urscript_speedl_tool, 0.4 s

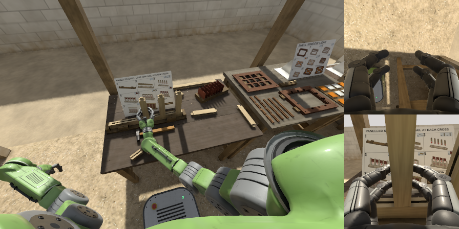R -187 658 531, -23 -1 97, 97 -1 23, 36, tips 19 -25 146, 18 27 146, -18 26 146, -18 -25 146. L -676 783 136, -13 99 6, -25 -9 97, 50, tips 18 33 147, 18 -33 146, -18 -33 146, -18 33 147. Base. Head -14 53. Camera 1539, 0 80 61, 100 0 0

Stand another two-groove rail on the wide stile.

speedl(in_tool([0.000, 0.000, 0.000, 0.00, 0.00, 0.00]), a=5) # right
rq_move(155) # right
set_thumb([0.000, -0.028, 0.001]) # right
set_index([0.000, 0.025, 0.001]) # right
set_middle([0.000, 0.024, 0.001]) # right
set_ring([0.000, -0.028, 0.001]) # right
speedl(in_tool([0.000, 0.000, 0.000, 0.00, 0.00, 0.00]), a=5) # left
rq_move(154) # left
set_thumb([0.000, 0.000, 0.000]) # left
set_index([0.000, 0.000, 0.000]) # left
set_middle([0.000, 0.000, 0.000]) # left
set_ring([0.000, 0.000, 0.000]) # left
set_base([0.000, 0.000, 0.000])
set_head([0.00, 0.00])
